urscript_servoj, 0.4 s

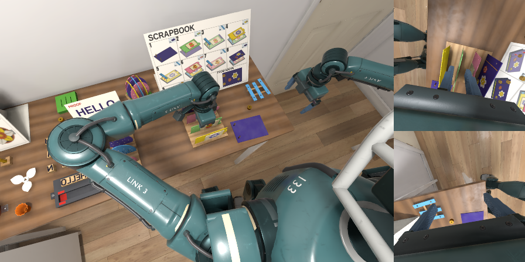R joints 93 51 -95 108 -89 87 -44, 439 -216 972, 0 0 -100, -98 -19 0, 110. L joints 112 49 -114 119 -80 77 -13, 392 188 994, 0 -1 -100, 98 19 0, 26. Torso joints 415. Base. Camera 125 271 1596, 35 -10 -93, -17 -98 4
servoj([1.6168, 0.8874, -1.6607, 1.8881, -1.5583, 1.5117, -0.7646]) # right
rq_move(0) # right
servoj([1.9557, 0.8521, -1.9824, 2.0788, -1.4037, 1.3457, -0.2196]) # left
rq_move(194) # left
set_torso([0.415])
set_base([0.000, 0.000, 0.0000])

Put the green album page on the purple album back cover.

servoj([1.6170, 0.8864, -1.6608, 1.8876, -1.5582, 1.5121, -0.7642]) # right
servoj([1.9270, 0.8609, -1.9990, 2.0845, -1.4415, 1.3230, -0.2198]) # left
